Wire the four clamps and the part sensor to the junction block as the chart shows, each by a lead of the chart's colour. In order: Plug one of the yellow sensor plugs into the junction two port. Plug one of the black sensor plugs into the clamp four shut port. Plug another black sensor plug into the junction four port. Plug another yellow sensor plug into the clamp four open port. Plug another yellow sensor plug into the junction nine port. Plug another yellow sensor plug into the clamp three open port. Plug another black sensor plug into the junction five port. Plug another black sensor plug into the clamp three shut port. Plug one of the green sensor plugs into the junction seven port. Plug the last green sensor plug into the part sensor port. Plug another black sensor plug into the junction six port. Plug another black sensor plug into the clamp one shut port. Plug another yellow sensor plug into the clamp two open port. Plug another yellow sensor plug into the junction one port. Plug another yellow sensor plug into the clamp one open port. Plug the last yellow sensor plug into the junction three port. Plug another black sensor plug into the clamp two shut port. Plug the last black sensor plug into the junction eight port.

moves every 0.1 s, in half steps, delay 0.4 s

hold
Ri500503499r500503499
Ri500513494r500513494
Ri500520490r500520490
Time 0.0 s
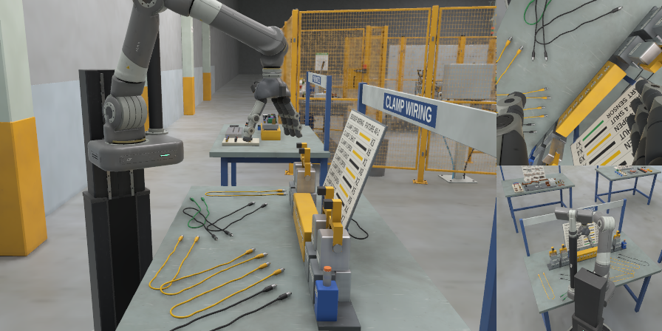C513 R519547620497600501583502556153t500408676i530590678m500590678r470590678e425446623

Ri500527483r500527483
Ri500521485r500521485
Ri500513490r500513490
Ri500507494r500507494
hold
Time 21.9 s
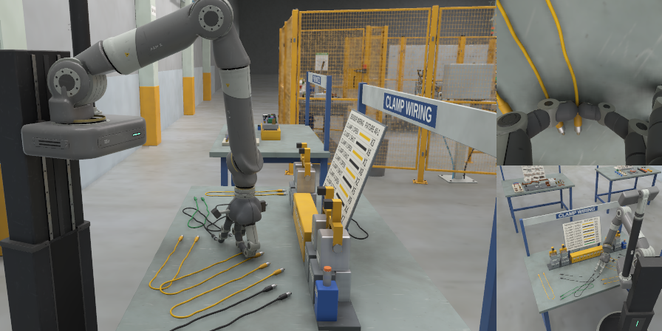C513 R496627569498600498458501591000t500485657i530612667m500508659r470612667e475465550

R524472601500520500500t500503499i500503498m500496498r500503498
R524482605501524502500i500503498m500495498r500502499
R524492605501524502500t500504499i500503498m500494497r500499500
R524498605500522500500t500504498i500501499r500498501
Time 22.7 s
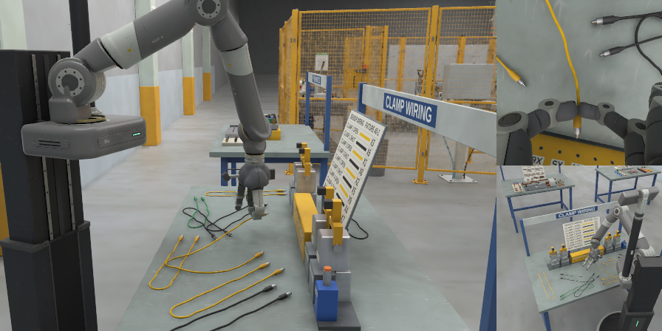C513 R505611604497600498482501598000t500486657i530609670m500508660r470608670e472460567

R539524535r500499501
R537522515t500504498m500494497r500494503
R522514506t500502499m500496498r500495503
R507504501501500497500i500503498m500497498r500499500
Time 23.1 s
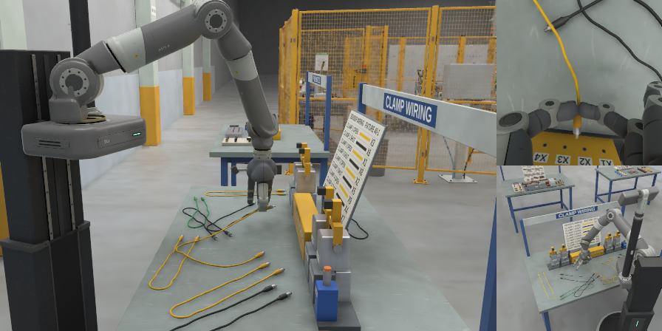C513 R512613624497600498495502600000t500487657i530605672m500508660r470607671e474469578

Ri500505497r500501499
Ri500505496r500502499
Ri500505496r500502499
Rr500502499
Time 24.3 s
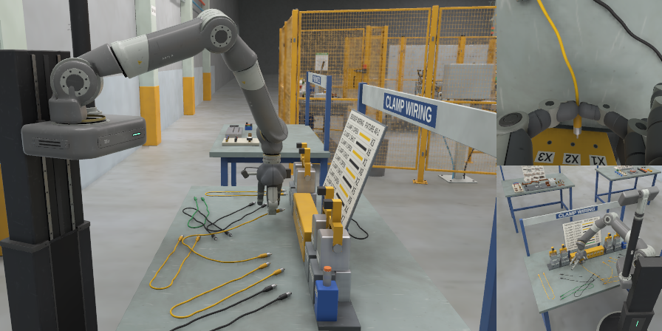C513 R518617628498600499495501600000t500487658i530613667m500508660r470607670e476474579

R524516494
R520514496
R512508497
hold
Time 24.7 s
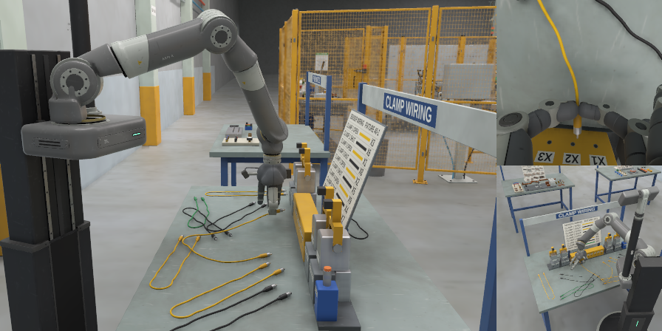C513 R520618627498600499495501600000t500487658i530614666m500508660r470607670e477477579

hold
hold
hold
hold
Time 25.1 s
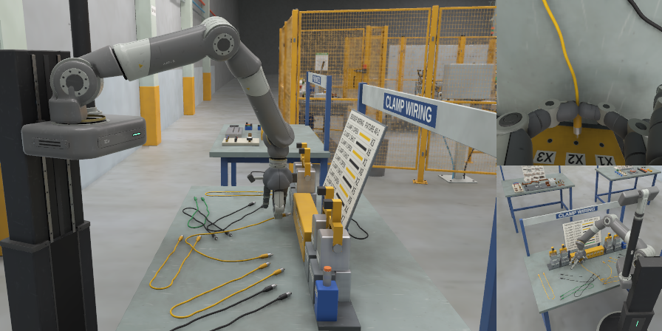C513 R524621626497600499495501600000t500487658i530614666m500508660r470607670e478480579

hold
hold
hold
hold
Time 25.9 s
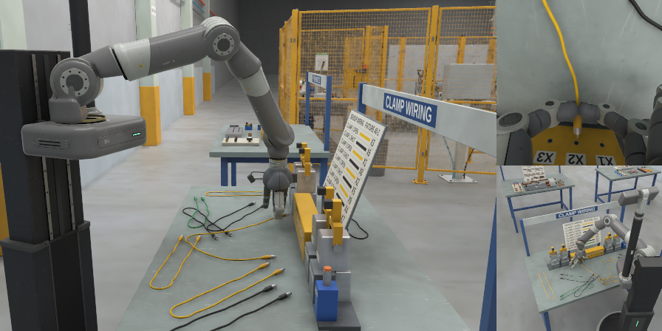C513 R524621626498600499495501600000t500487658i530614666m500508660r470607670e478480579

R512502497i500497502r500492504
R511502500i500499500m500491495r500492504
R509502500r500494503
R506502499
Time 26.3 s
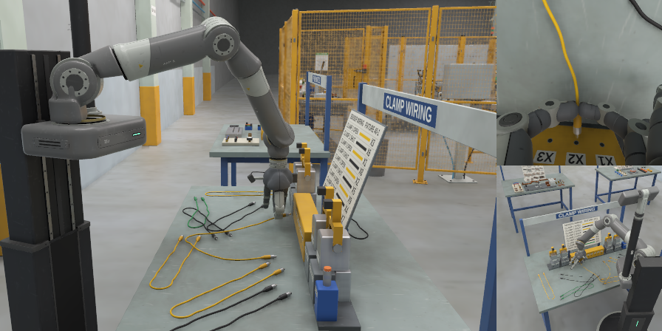C513 R524620626498600499495501600000t500487658i530611668m500508660r470606670e478480578

R506500499
R506500499
R506500499i500505497m500490494r500499501
R504498500t500508496m500487493
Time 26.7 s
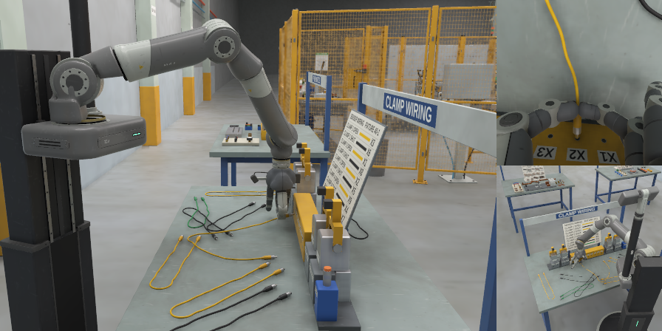C513 R527621626497600499495501600000t500487658i530603673m500508660r470597675e478482578

R505494502499498498500t500509495m500485491
R503492503t500510494m500483490
R503490503500500496500t500512493m500481488
R504490505t500514492m500479486
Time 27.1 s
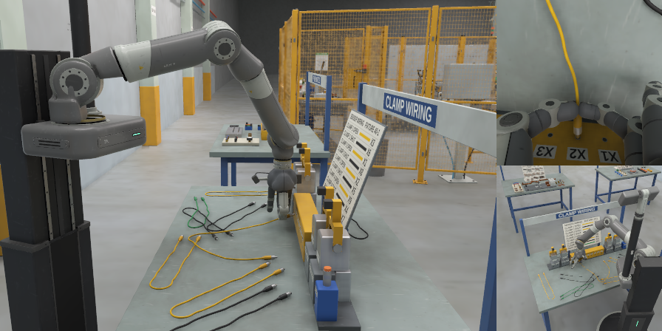C513 R527621626497600499495501600000t500487658i530604673m500508660r470596676e479482578

R504490505500498496500
R506490504t500514491m500479485
R506488504500498496500t500515491m500478485
R509488505
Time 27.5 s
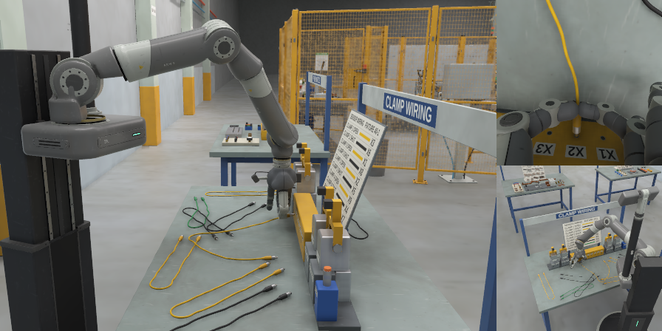C513 R527620627499600498495502600000t500487658i530607671m500507661r470595676e478481579

R511492504
R514494503
R518494501
R520492502
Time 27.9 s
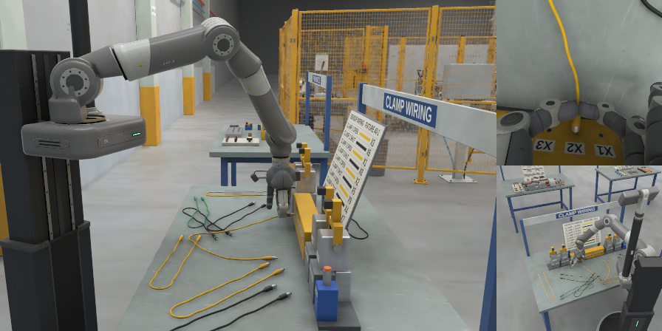C513 R527619627501600498494502600000t500487659i530607671m500507661r470595676e477479580

R522492501
R518492501
R518492501
hold
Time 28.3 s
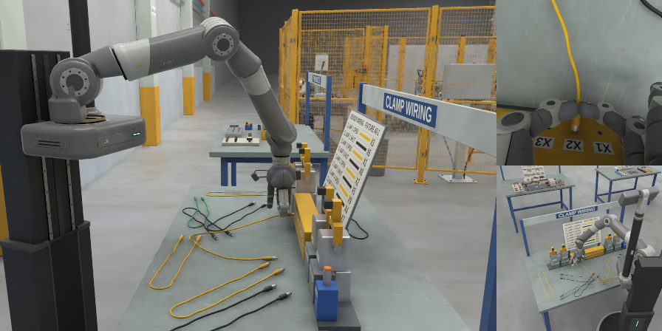C513 R528619627500600498494502600000t500487660i530607671m500508662r470595676e478480580

R513494501
R509494500
R504496500
R503496501
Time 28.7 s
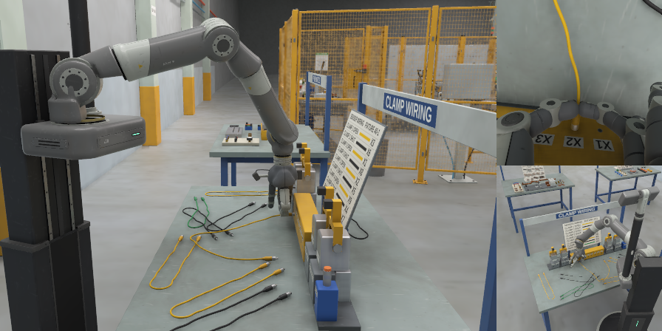C513 R528619627500600498494502600000t500487660i530607671m500508662r470595676e478480580

hold
R503496501501500497500
hold
hold
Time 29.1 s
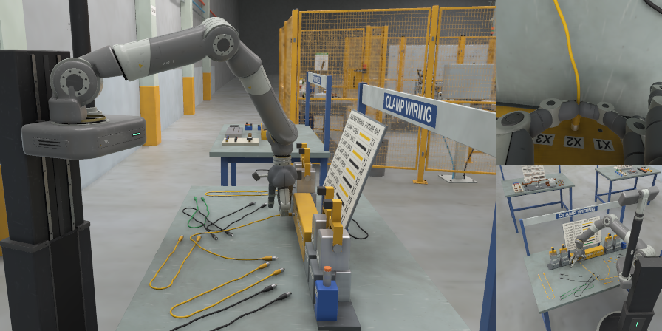C513 R528619627501600498494502600000t500487660i530607671m500508662r470595676e477480580

hold
hold
hold
hold
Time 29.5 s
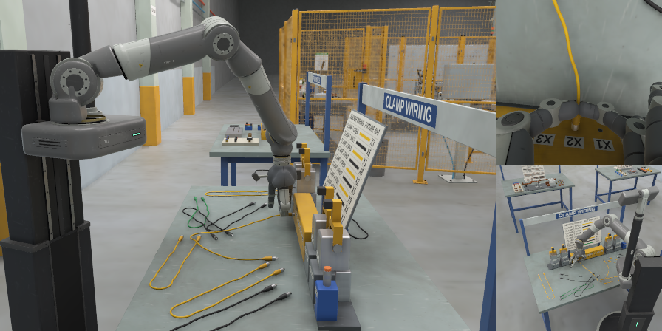C513 R528619627501600498494502600000t500487660i530607671m500508662r470595676e477479579

hold
hold
hold
R500500500500500500500
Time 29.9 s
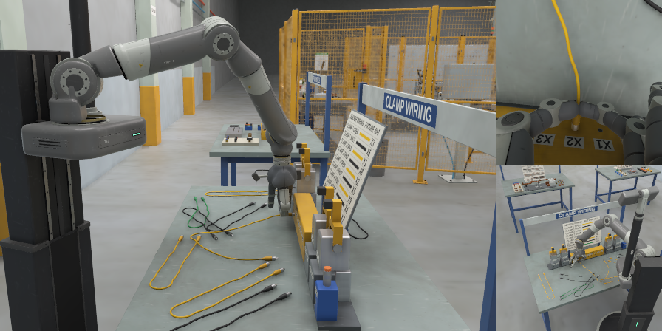C513 R528619627501600498494502600000t500487660i530607671m500508662r470595676e477479579

hold
hold
hold
hold
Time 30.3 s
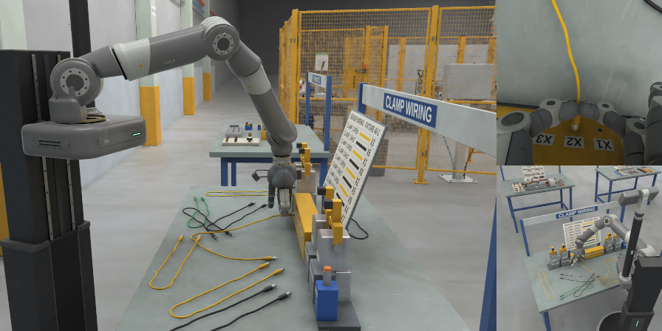C513 R528619627501600498494502600000t500487660i530607671m500508662r470595676e477480579

Rt500510492i500505497m500484489r500507496
Rt500501496i500510493m500498495r500520488
Rt500495498i500516488m500507498r500520488
Rt500494499m500509499r500516489
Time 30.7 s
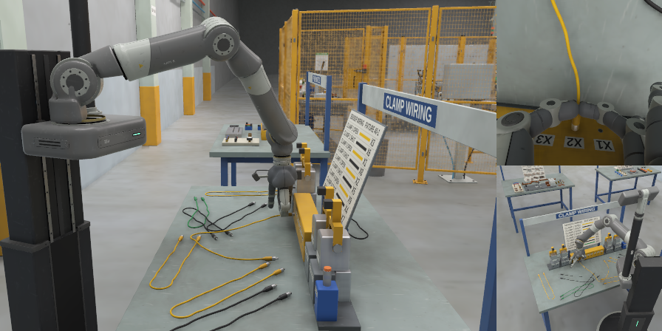C513 R528619627501600498494502600000t500487660i530607671m500508662r470595676e477480579

Rt500494500i500509492m500509501r500513490
Rt500497500m500504501
Rt500499500
hold
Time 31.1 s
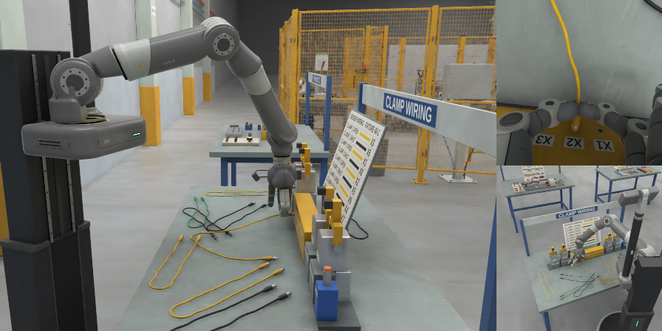C513 R528619627501600499494502600003t500485658i530618663m500511659r470614666e477479579

Rt500501500
hold
hold
R497496499
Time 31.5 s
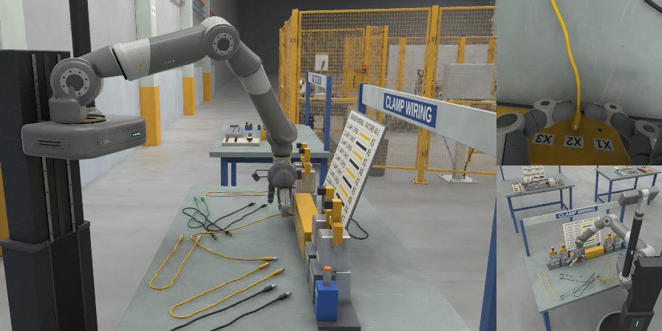C513 R528619627501600498494502600013t500481658i530624657m500517660r470624658e477479580

R492476491
R487458480502498499500
R485460454
R484474428500498500500t500496500m500503500
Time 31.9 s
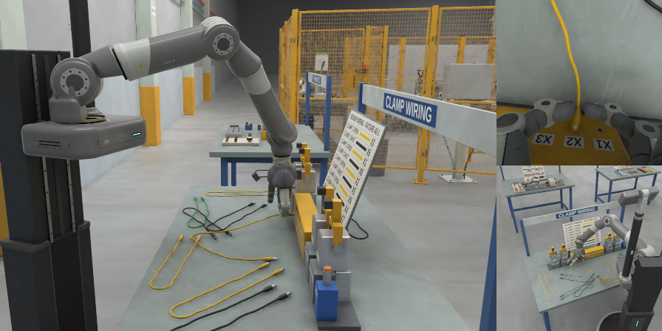C513 R528619627501600498494502600012t500482658i530625657m500517660r470624657e477479579

R489486409498492501500
R495494398501486502500
R496498391502484504500
R495500389502482504500
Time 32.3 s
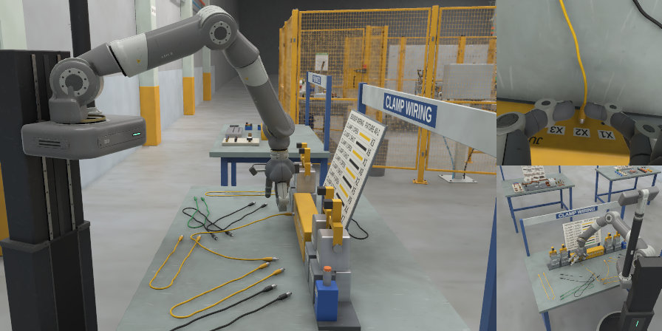C513 R525611620502600499493501600012t500482658i530625657m500517660r470624657e475469572

R495502389501480502500
R496502391501478502500
R496500391501478502500
R495500389502478504500
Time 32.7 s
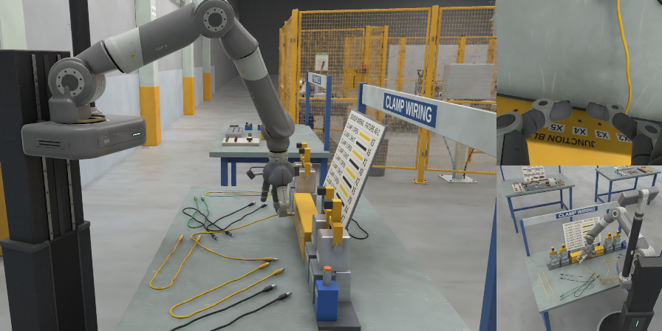C513 R524610597501600500482500598018t500478658i530625657m500520660r470624657e475464555

R496500391502476504500
R496500391501476502500
R496500391501478502500
R495500389499478503500
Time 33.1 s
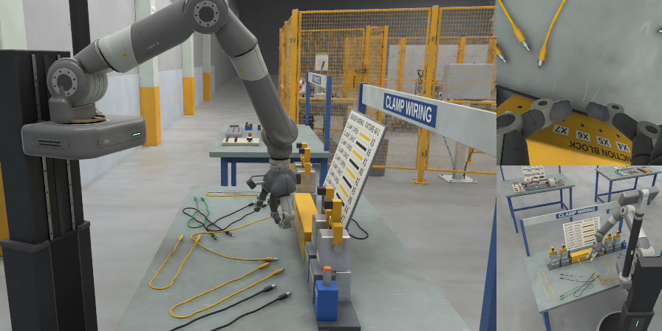C513 R522610573500600501465499594019t500478658i530625657m500520660r470624657e472463536

R495502389499480503500
R494502391501482502500
R496500391501484502500
R497500392499486503500
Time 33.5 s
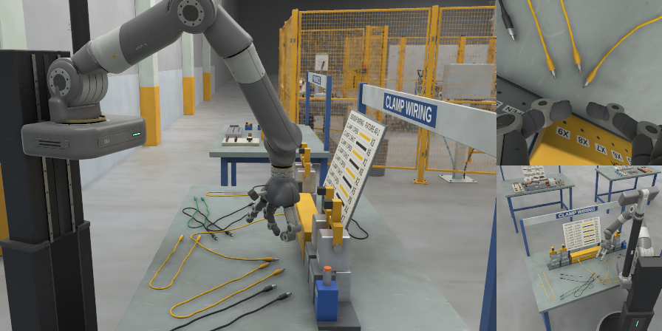C513 R520610548498600502449498586019t500478658i530625657m500520660r470624657e467465518

R497504403
R498508414500498500500
R498514435
R497518458
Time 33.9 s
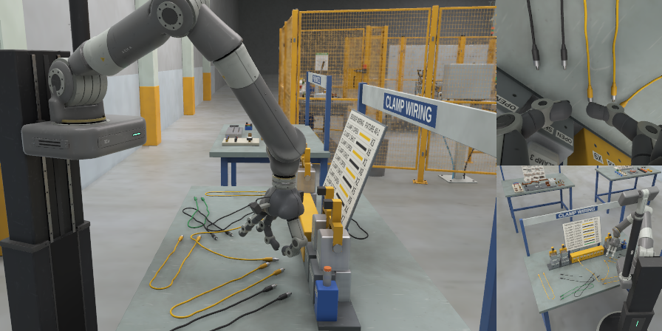C513 R519610524496600502437496578019t500478658i530625657m500520660r470624657e460468503

R498512479498500501500
hold
hold
hold
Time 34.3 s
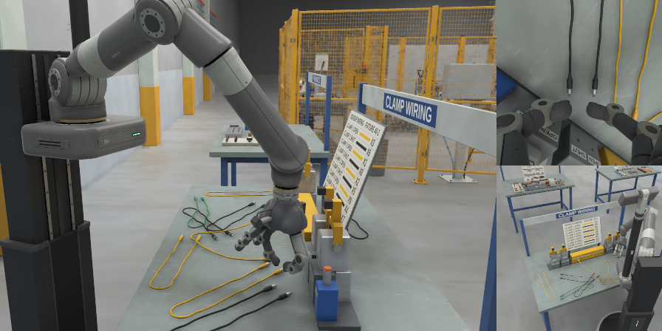C513 R518613507496600502435496576019t500478658i530625657m500520660r470624657e457472496

hold
hold
hold
hold
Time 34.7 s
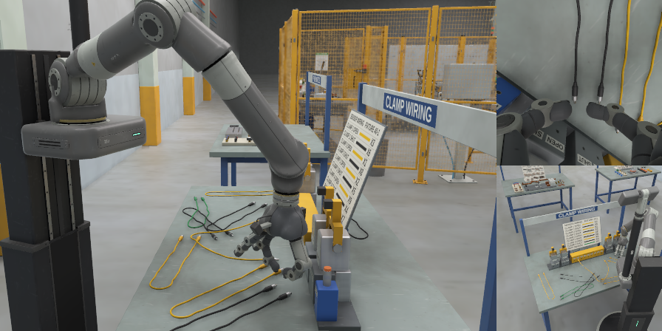C513 R518614505495600501435496576019t500478658i530625657m500520660r470624657e457473496

hold
hold
hold
hold
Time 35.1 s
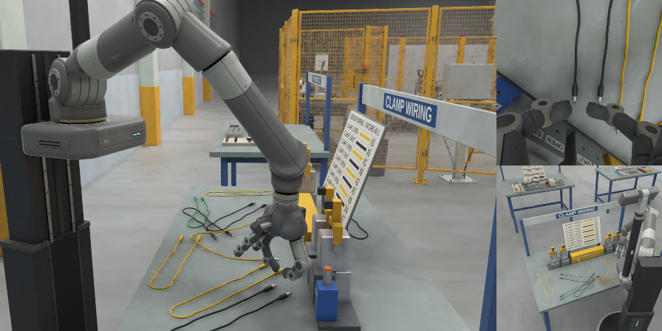C513 R518614505495600501435496576019t500478658i530625657m500520660r470624657e457473496

R495522493
R491544489
R492558486
R495560489
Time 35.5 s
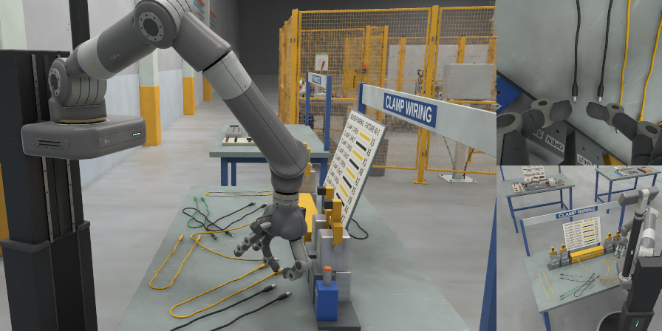C513 R518614505495600501435496576019t500478658i530625657m500520660r470624657e457473496

R496548495
R497532499
R499514498
R500504500
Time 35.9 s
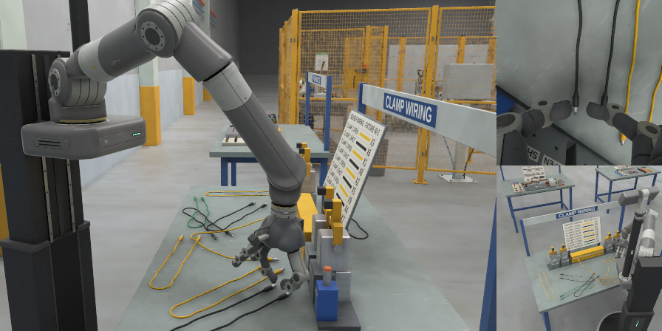C513 R516623503495600501435496576019t500478658i530625657m500520660r470624657e459481494

hold
Rt500506500m500495500
hold
Rm500495500
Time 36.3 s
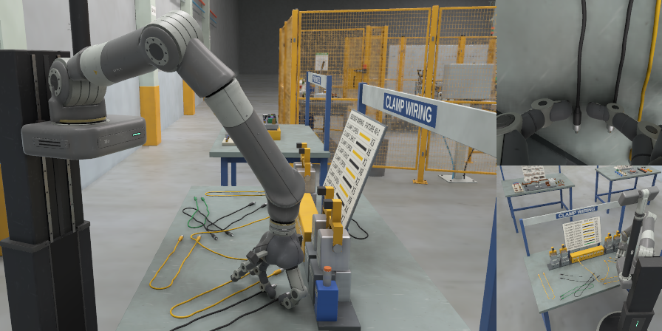C513 R516629502495600501435496576018t500478658i530625657m500520660r470624657e460485494

Rt500504500m500495499
Rm500495500
Rt500503500m500495500
Rt500504500m500495500
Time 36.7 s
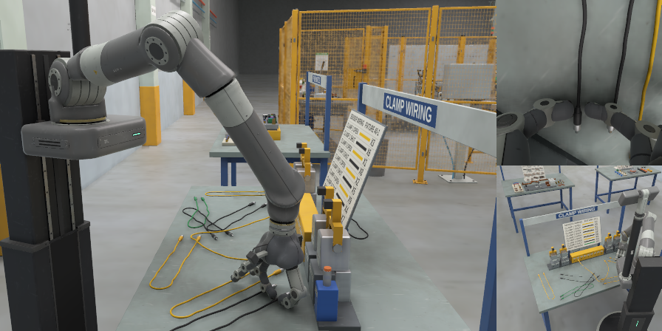C513 R516630503495600501435496576010t500483658i530625657m500516660r470624657e460485494

Rt500499500m500499500
Rt500502499i500498502m500496498r500499501
Rt500503498i500493506m500494496r500495505
Ri500493506m500494497r500493506
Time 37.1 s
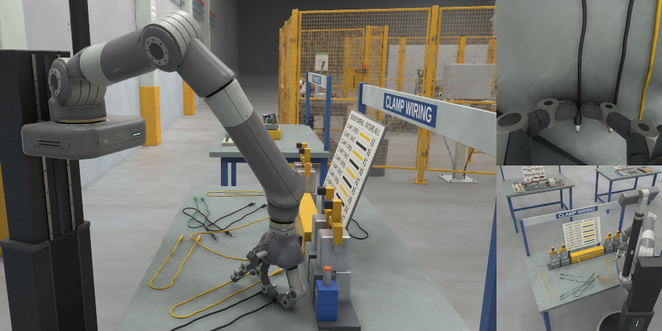C513 R516629503495600501435496576002t500485658i530625657m500511660r470624657e460484494

Ri500492506
Ri500493505r500497502
Ri500493505
Ri500494504r500501499
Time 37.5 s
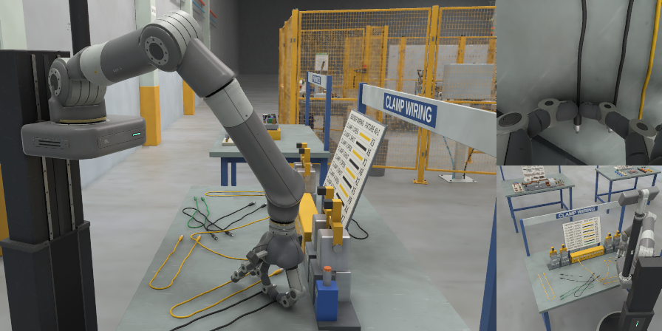C513 R516630503495600501435496576000t500486658i530621660m500509660r470622660e460485494

R500490500500502500500
R500474500500506500500
R499454498499522498500
R496438495497544497500
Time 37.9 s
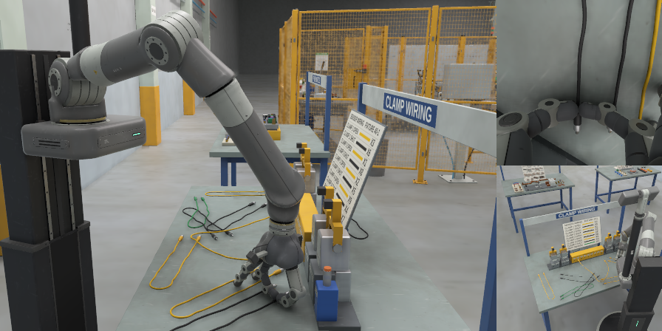C513 R516629503495600501435496576000t500486658i530612667m500509660r470612667e460484494

R491440493497554497500
R487452490497554499500i500498502m500495497r500503498
R492476486496548502500t500504498i500495503m500494496r500502499
R508506488496542502500i500494504m500493496r500500499
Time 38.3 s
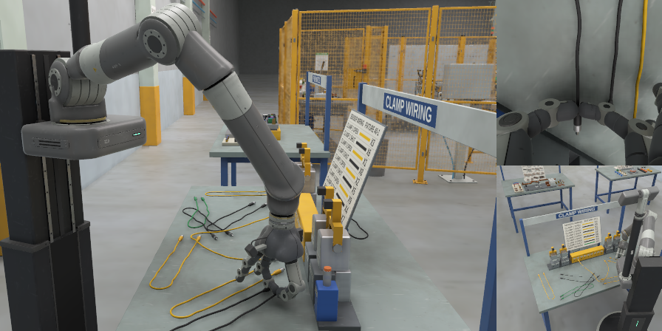C513 R516622502497600501446497584000t500486658i530609668m500508660r470612668e458475496

R523526492498532501500i500495503r500498502
R531528495498518501500t500504498i500494503r500495503
R525520498497508499500r500492505
R511508500499502498500i500496502
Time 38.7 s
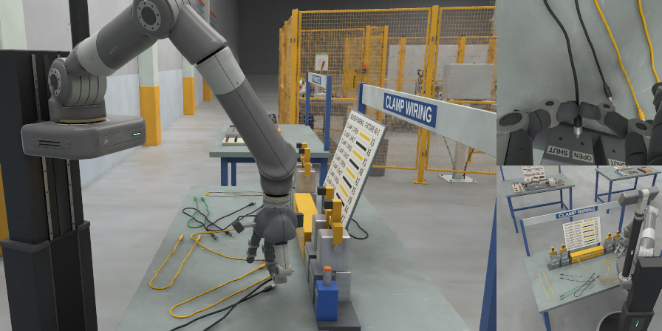C513 R515614500497600499482500598000t500487657i530606671m500508660r470613667e458469499

Ri500495502m500492496r500494504
Rr500495503
hold
R502500499t500508496i500502499m500487492r500501499
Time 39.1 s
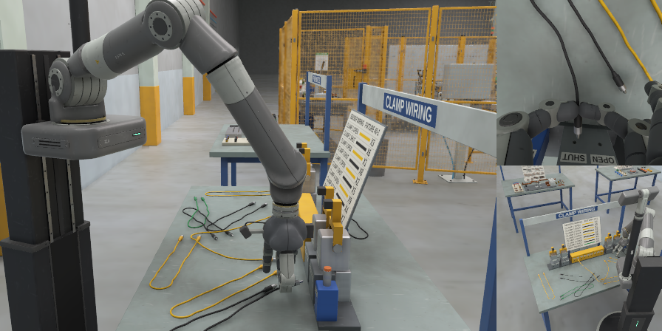C513 R521619499497600498495502600000t500487657i530600674m500508660r470606671e461474500

R506502498t500509495i500504498m500486491
R508504499i500505498
R510506498t500509495i500504498m500485491
R509504496t500510495m500484490
